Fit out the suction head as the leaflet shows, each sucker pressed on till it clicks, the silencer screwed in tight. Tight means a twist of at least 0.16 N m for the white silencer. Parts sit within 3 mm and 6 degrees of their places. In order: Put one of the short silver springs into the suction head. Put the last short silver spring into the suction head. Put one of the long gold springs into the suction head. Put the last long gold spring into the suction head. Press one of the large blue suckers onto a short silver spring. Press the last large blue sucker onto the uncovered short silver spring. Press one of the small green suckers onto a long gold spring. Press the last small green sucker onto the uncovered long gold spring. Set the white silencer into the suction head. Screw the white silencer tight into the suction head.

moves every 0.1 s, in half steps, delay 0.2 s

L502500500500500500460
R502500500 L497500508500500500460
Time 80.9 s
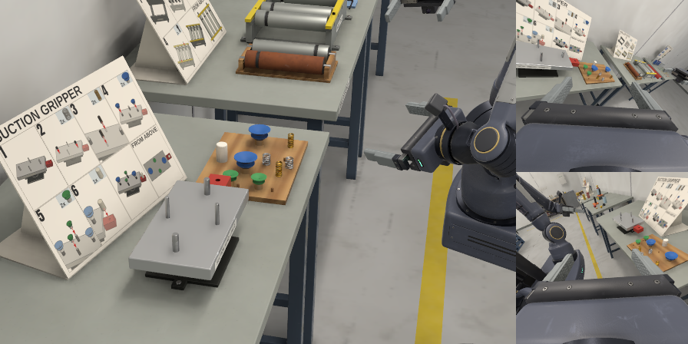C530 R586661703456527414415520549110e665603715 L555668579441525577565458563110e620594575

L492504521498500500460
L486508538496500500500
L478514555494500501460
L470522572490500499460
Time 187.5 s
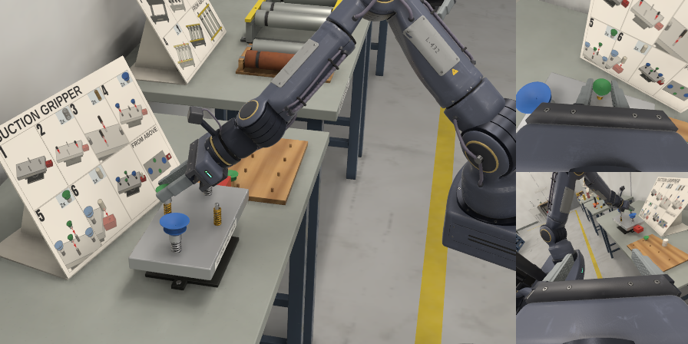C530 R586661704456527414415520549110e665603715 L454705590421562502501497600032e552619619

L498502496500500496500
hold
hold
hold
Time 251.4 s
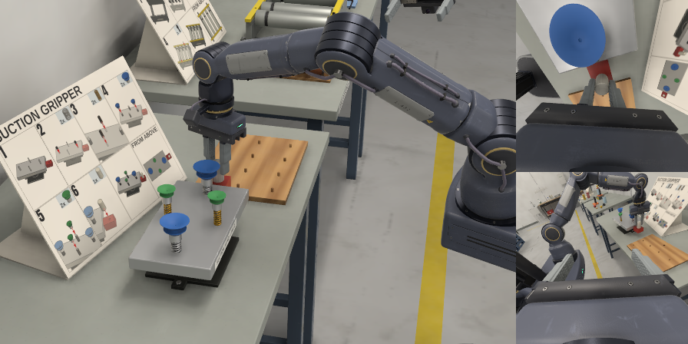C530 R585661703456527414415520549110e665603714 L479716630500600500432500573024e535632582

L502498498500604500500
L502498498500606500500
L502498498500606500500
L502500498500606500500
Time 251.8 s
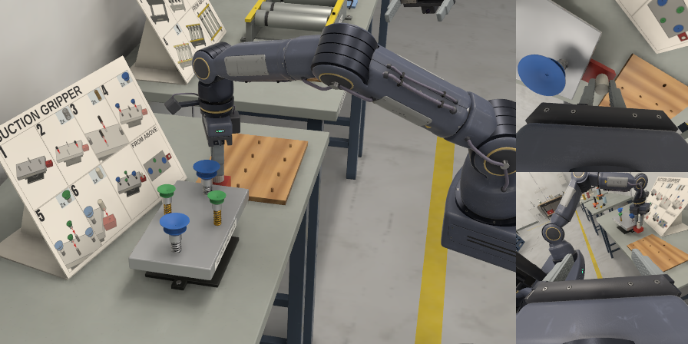C530 R585661703456527414415520549110e665603714 L479716630500600500505500600024e534635579

L502500498500608500500
L502500498500608500500
L502500498500606500500
L502500498500606500500
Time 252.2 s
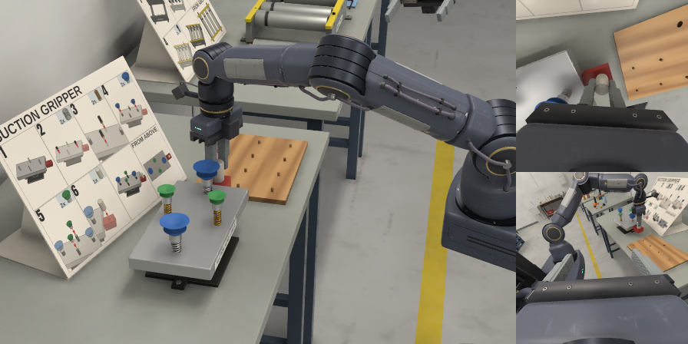C530 R585661703456527414415520549110e665603714 L479717630500600500575500567024e533639576

L502500498500604500500
L502500498500606500500
L502498498500606500500
L502498498500606500500
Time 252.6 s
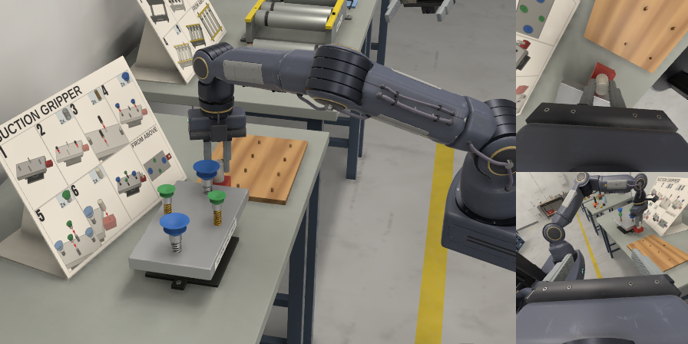C530 R585661703456527414415520549110e665603714 L479717630500600500600500493024e531642574

L502500498500606500500
L502500498500606500500
L502500498500606500500
L502498498500598500500
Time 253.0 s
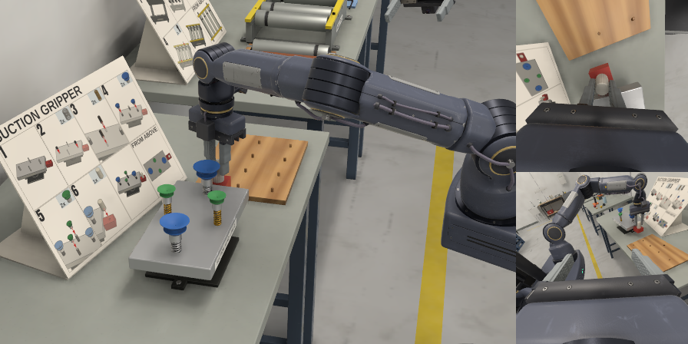C530 R585661703456527414415520549110e665603714 L479717630500600500565500424024e530645572

L502498498500576500500
L502498498500564500500
L502498498500556500500
L502498498500556500500
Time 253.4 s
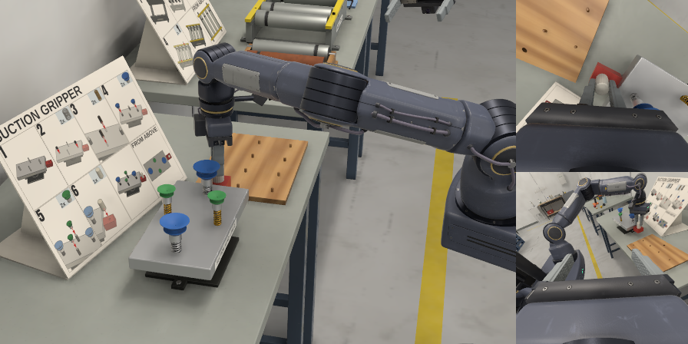C530 R585661703456527414415520549110e665603714 L479717630500600500504500400024e530648571

L502498498500554500500
L502498498500548500500
L502498498500528500500
hold
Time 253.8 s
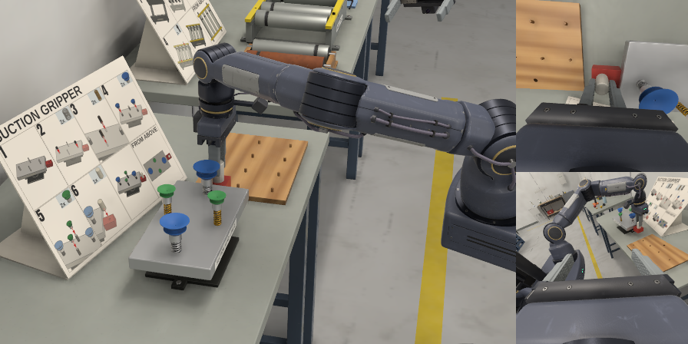C530 R585661703456527414415520549110e665603714 L479717630500600500464500407024e529649570

hold
L502498500500500500500
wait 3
L502498498500500500511
hold
hold
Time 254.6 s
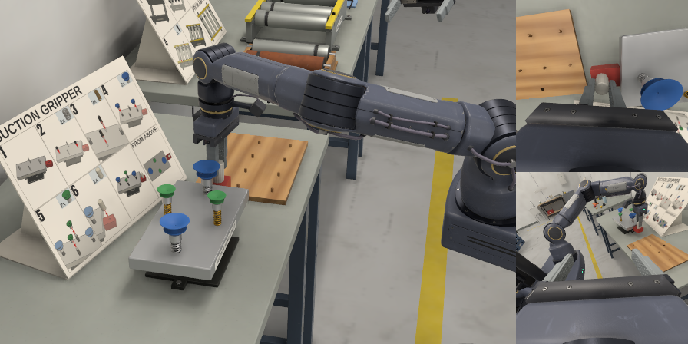C530 R585661703456527414415520549110e665603714 L479717630500600500458500409024e529649570

hold
hold
L502486500
L502468500
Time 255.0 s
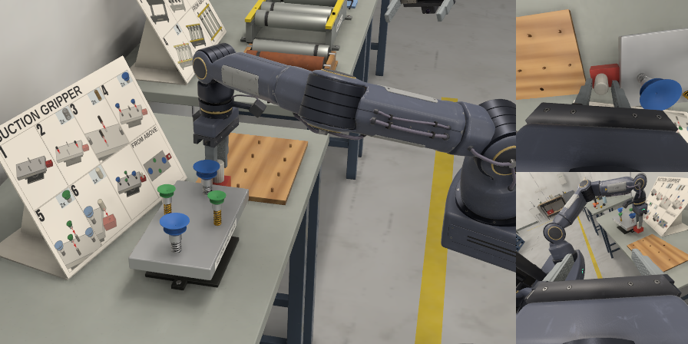C530 R585661703456527414415520549110e665603714 L479717630500600500458500409035e529649570

L504444500
L506422499
L521410493
L545416487500502500534
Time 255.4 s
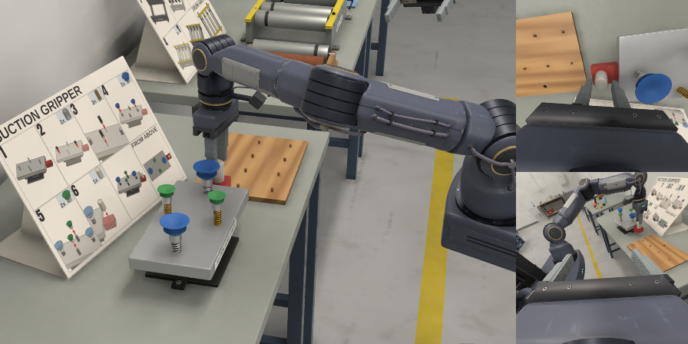C530 R585661703456527414415520549110e665603714 L479708630500600500458500409035e531644571

L562434481
L574452477
L566474478
L550486484
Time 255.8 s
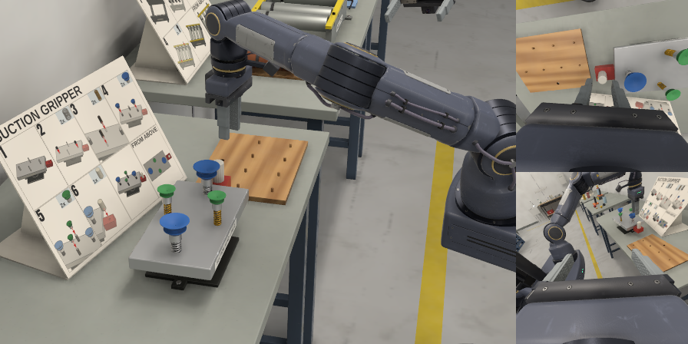C530 R585661703456527414415520549110e665603714 L489692627499600500457500410035e539633564

L529496491
hold
hold
L502498500
